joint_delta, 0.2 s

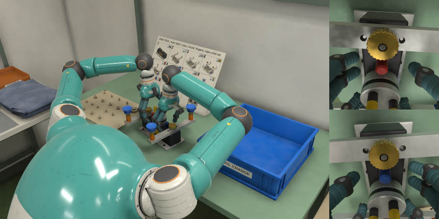R joints 118 25 -64 89 91 -90 -83, 448 132 75, 3 19 -98, -99 14 0, 67, tips 0 -43 145, 12 41 147, -12 42 147. L joints 99 81 -56 113 -73 89 49, 462 215 72, -3 -19 -98, 99 -14 0, 67, tips 0 43 145, 12 -42 147, -12 -41 146. Torso joints 381. Camera -286 -602 774, 60 61 -52, 69 -72 -4

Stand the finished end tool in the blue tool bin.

R474488482505470523502501t500500500i500500500m500500500 L471493490515471469507501t500500500i500500500m500500500
